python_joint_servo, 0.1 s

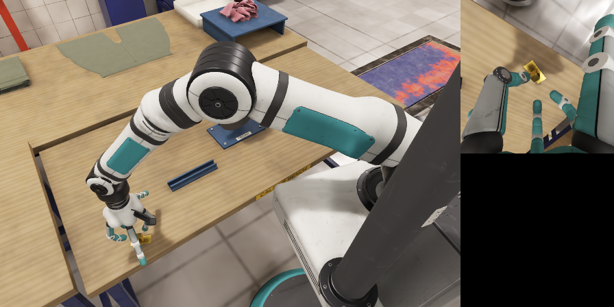R joints -62 63 77 0 40 -18, 349 556 78, 0 0 -100, 17 99 0, 49, tips 0 -33 147, 112 -37 130, 19 26 147, -19 26 147, -113 -37 129. Torso joints 805. Base. Camera -167 412 892, 64 -20 -74, -32 -95 -2
arm.servo_j([-1.091, 1.106, 1.336, 0.000, 0.697, -0.313])
arm.gripper.move(0.049)
arm.move_thumb(0.000, -0.033, 0.147)
arm.move_index(0.112, -0.037, 0.130)
arm.move_middle(0.019, 0.026, 0.147)
arm.move_ring(-0.019, 0.026, 0.147)
arm.move_little(-0.113, -0.037, 0.129)
torso.move(0.805)
base.move(0.000, 0.000, 0.000)

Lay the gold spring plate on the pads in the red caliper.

arm.servo_j([-1.090, 1.115, 1.329, 0.000, 0.694, -0.313])
arm.move_thumb(0.000, -0.032, 0.147)
arm.move_index(0.112, -0.036, 0.130)
arm.move_ring(-0.019, 0.027, 0.147)
arm.move_little(-0.114, -0.037, 0.128)
